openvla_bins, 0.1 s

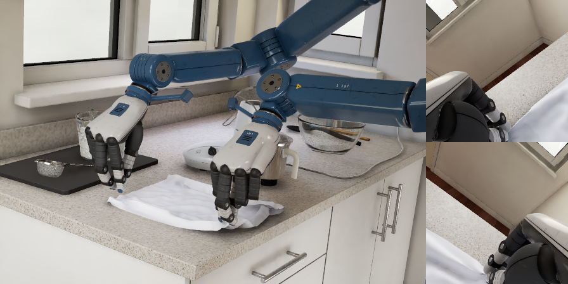R -217 92 1546, -8 96 25, -57 17 -80, 0, tips 21 59 177, 34 70 178, 9 70 178, -14 61 79, -31 59 72. L 34 149 1397, -7 97 25, 58 -16 80, 0, tips 21 -58 177, 34 -69 178, 9 -70 178, -14 -61 79, -31 -60 72. Camera 532, 8 -97 -24

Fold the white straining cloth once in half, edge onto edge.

128 128 128 128 128 128 0 127 121 130 129 134 129 129 133 130 128 126 131 128 127 130 128 128 128 128 128 128 0 128 128 128 128 128 128 128 128 128 128 128 128 128 128 128
